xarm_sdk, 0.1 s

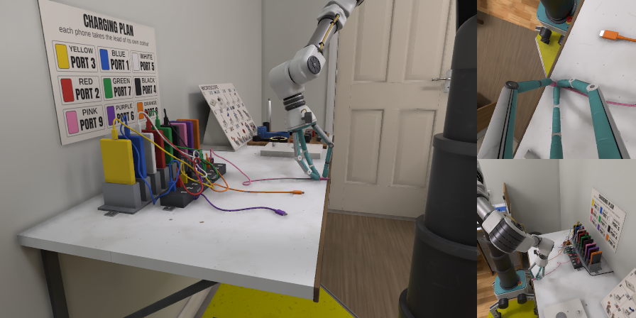R 260 -319 14, -34 3 -94, 94 -9 -34, 10, tips 0 -18 200, 7 4 200, -7 4 200. Base. Camera 214 562 286, 30 -92 -25, -95 -30 -2
arm.set_servo_cartesian([260.4, -318.7, 13.9, -160.0, 0.2, 84.4])
arm.set_gripper_position(48)
arm.move_thumb(0.0, -17.5, 199.5)
arm.move_index(7.3, 4.0, 199.6)
arm.move_middle(-7.3, 4.0, 199.5)
base.move(0.0, 0.0, 0.0)

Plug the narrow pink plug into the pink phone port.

arm.set_servo_cartesian([244.2, -315.2, 13.7, -160.0, 0.2, 86.4])
arm.set_gripper_position(51)
arm.move_thumb(0.0, -17.2, 199.6)
arm.move_index(6.8, 3.9, 199.5)
arm.move_middle(-7.2, 3.8, 199.4)
base.move(-0.1, 0.0, 0.0)
